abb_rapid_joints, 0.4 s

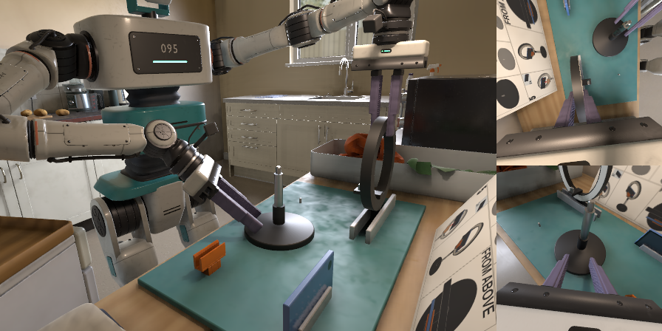R joints 60 45 -91 121 -153 47 -132, 459 -29 863, 50 50 -70, 71 -71 0, 50. L joints 101 15 -99 41 102 -94 -56, 627 187 1040, 0 0 -100, -99 -15 0, 20. Torso joints 390. Base. Camera 874 -452 1161, -68 67 -29, 71 70 -4
T_ROB_R: MoveAbsJ [60.0,44.7,-91.3,120.6,-152.6,46.6,-131.7], vmax, fine, tool0;
T_ROB_R: g_MoveTo 50.0;
T_ROB_L: MoveAbsJ [101.3,14.6,-98.5,40.8,101.5,-94.3,-55.7], vmax, fine, tool0;
T_ROB_L: g_MoveTo 19.6;
Set_torso [389.6];
Set_base [0.0,0.0,0.0];

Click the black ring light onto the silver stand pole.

T_ROB_R: MoveAbsJ [59.9,44.5,-91.6,120.0,-152.1,46.3,-131.9], vmax, fine, tool0;
T_ROB_L: MoveAbsJ [104.4,12.2,-96.8,35.8,101.4,-99.1,-57.9], vmax, fine, tool0;
T_ROB_L: g_MoveTo 0.0;
